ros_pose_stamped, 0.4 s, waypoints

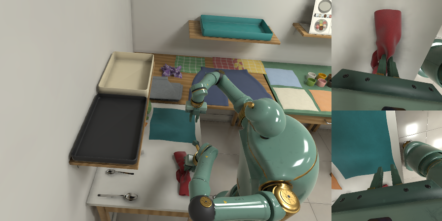R 415 -278 118, 0 0 -100, -100 0 0, 22. L 445 -8 30, 32 -19 -93, -95 -7 -31, 6. Base. Camera 578 648 1028, 0 -74 -68, -100 -5 5
right_pose: {position: {x: 0.4151, y: -0.2783, z: 0.1184}, orientation: {x: 0.707, y: -0.707, z: 0.000, w: 0.001}}
right_gripper: {position: 0.0219}
left_pose: {position: {x: 0.4455, y: -0.0082, z: 0.0304}, orientation: {x: -0.706, y: 0.682, z: -0.185, w: 0.041}}
left_gripper: {position: 0.0058}
base: {forward: 0.0000, left: 0.0000, turn_left: 0.000}

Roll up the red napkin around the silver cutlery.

left_pose: {position: {x: 0.4411, y: -0.0076, z: 0.0263}, orientation: {x: -0.706, y: 0.682, z: -0.182, w: 0.063}}
left_gripper: {position: 0.0056}
base: {forward: -0.0001, left: 0.0000, turn_left: 0.000}
